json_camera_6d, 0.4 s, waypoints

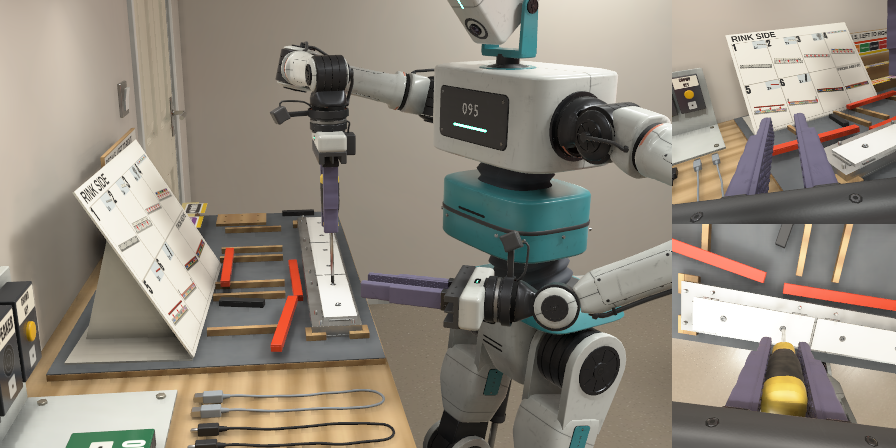R -11 -2 1348, 1 96 28, -11 -28 95, 29. L 54 90 1115, -94 -8 33, 34 -27 90, 24. Base. Camera 531, -1 -96 -28
{"right": {"position": [-0.011, -0.002, 1.348], "rotation": [-0.994, 0.041, -0.105, -0.112, -0.279, 0.954], "gripper": 0.029}, "left": {"position": [0.054, 0.090, 1.115], "rotation": [-0.015, -0.960, -0.281, 0.338, -0.269, 0.902], "gripper": 0.024}, "base": [0.000, 0.000, 0.000]}

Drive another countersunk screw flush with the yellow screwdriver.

{"right": {"position": [-0.009, -0.002, 1.345], "rotation": [-0.628, 0.227, -0.744, -0.778, -0.169, 0.605], "gripper": 0.019}, "left": {"position": [0.054, 0.090, 1.115], "rotation": [-0.014, -0.960, -0.280, 0.338, -0.268, 0.902], "gripper": 0.024}, "base": [0.000, 0.000, 0.000]}
